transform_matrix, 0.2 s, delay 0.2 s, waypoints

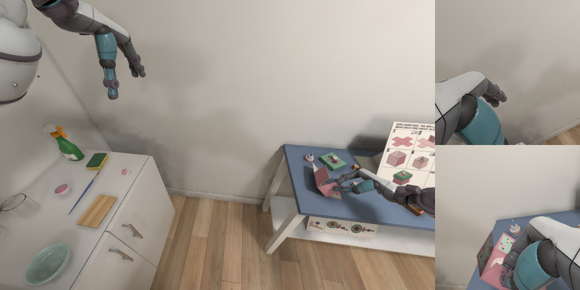R 596 -457 84, 9 70 -70, 99 -15 -2, 0, tips 21 48 152, 28 64 154, 6 65 154. L 601 291 495, 0 0 -100, -100 0 0, 119, tips 21 14 152, 30 -130 154, 6 -130 154. Base. Camera 188 8 667, 72 6 -69, 9 -100 0
right matrix: 0.118 0.989 0.094 0.596 0.695 -0.150 0.703 -0.457 0.709 -0.018 -0.705 0.084; gripper: 0.000; thumb: 0.021 0.048 0.152; index: 0.028 0.064 0.154; middle: 0.006 0.065 0.154
left matrix: 0.000 -1.000 0.000 0.601 -1.000 0.000 -0.002 0.291 0.002 0.000 -1.000 0.495; gripper: 0.119; thumb: 0.021 0.014 0.152; index: 0.030 -0.130 0.154; middle: 0.006 -0.130 0.154
base: 0.000 0.000 0.000

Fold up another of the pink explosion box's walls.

right matrix: 0.066 0.989 0.132 0.591 0.419 -0.148 0.896 -0.481 0.906 -0.003 -0.424 0.074; thumb: 0.024 0.067 0.145; index: 0.029 0.048 0.147; middle: 0.007 0.059 0.150
left matrix: 0.000 -1.000 0.000 0.601 -1.000 0.000 0.001 0.290 -0.001 0.000 -1.000 0.495
